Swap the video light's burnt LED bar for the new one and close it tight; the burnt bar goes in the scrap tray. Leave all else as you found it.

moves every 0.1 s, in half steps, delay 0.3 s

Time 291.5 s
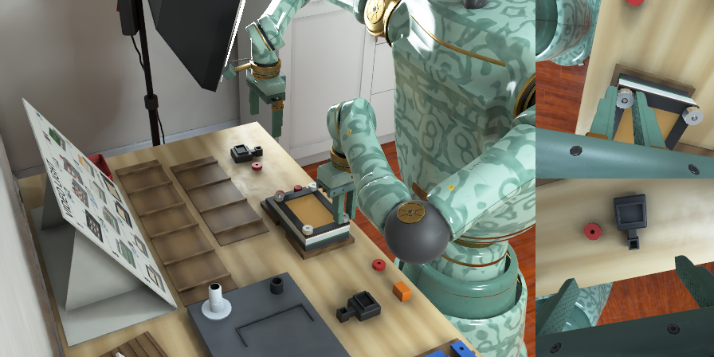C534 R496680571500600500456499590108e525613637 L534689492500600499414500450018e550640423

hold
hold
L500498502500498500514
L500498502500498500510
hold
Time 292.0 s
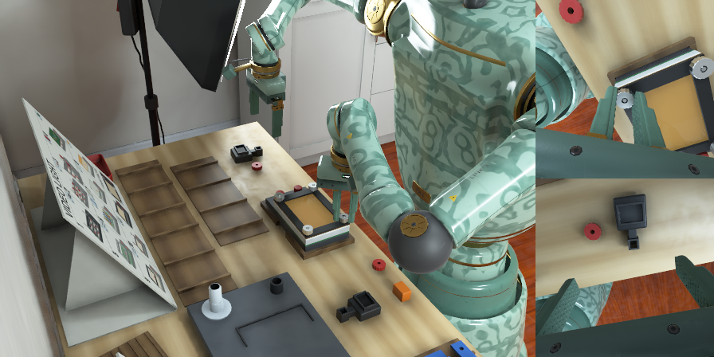C534 R496680571500600500456499590108e525613637 L534689492500600499402500519018e552645424

L502498500500466500500
L502498500500420502500e493482494
L502500500500394502500
L502500500502388500500
L500500500502386500500
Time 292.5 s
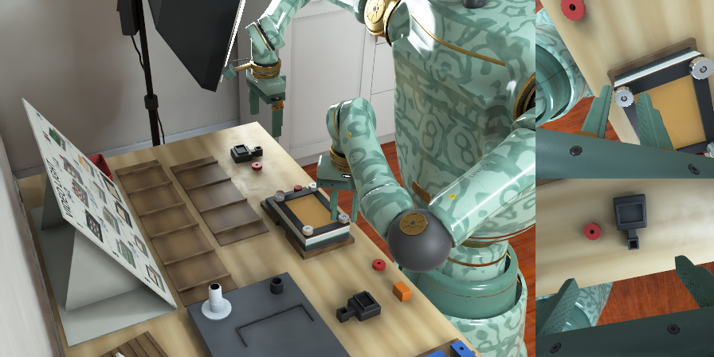C534 R496680572500600500456500590108e525613637 L534689492500600499400501510028e552644424

L500498498500386500500e491474496
L500498500500386500500
L502500500502386500500
L502498500502386500500
L500498498500386500500
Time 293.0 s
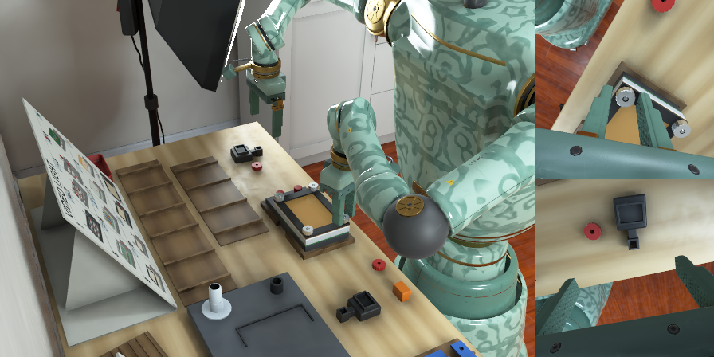C534 R496680572500600500456500590108e525613637 L534689492500600499440500420028e549637422

L500498500500386500500e494474500
L502500500500388500500
L502500500500388500500
L500498500500386500500
L500498500500386500500e494476500
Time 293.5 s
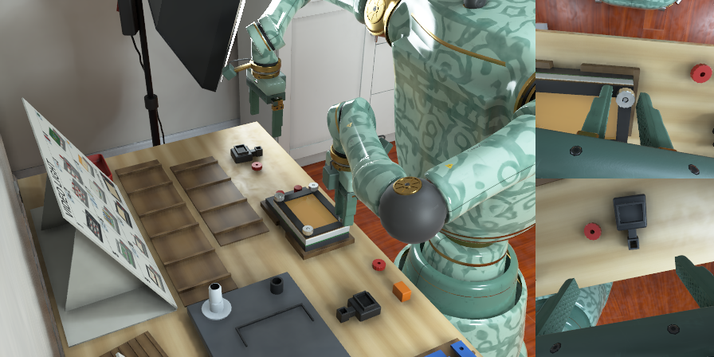C534 R496680572500600500456500590108e525613637 L534689492500600500541500409028e547629422

L502500500502386500500
L502500500502386500500
L502498500500386500500
L500498500500386500500
L500500498500388500500e495476505
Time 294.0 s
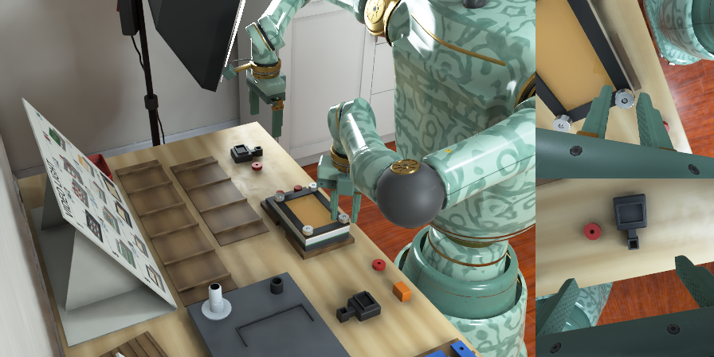C534 R496680572500600500456500590108e525613637 L534689492500600500598500480028e545622422

L500500498500388500500
L502498500500386500500
L502498500502386500500e498474508
L502498500502386500500
L500500498500386500500
